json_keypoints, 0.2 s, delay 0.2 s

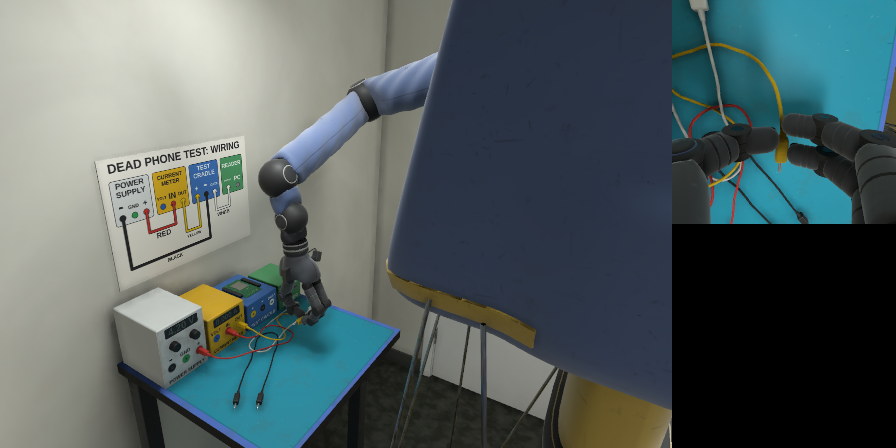R 492 -69 73, -13 -1 -99, -99 6 13, 4, tips 0 -16 158, 15 7 160, -15 14 160. Camera -67 614 660, 53 -77 -35, -82 -57 1
{"arm": {"points": [507.6, -67.2, 191.7, 503.6, -69.3, 71.2, 479.7, -67.9, 74.4], "thumb": [0.0, -16.1, 158.4], "index": [15.2, 7.2, 160.4], "middle": [-15.2, 13.9, 160.3]}}

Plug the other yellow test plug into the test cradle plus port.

{"arm": {"points": [532.9, -61.1, 190.5, 524.5, -60.2, 70.4, 506.0, -53.2, 73.4], "thumb": [0.0, -12.5, 156.8], "index": [15.2, 4.3, 158.0], "middle": [-15.2, 10.4, 158.5]}}
